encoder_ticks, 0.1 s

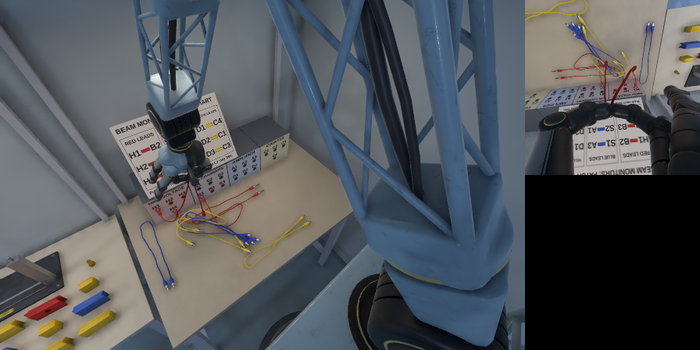R joints -20 26 -12 123 10 16 -75, 660 90 400, 27 0 -96, 23 97 7, 0, tips 0 -12 158, 30 95 177, 0 6 161, -30 95 177. Torso joints 816. Camera 142 217 952, 51 -42 -75, -64 -77 0
1823,2346,1912,3447,2161,2229,1189,0,0,-12,158,30,95,177,0,6,161,-30,95,177,816

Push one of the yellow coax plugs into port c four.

1822,2345,1911,3447,2160,2229,1190,0,0,4,147,30,95,177,0,-19,141,-30,95,176,816
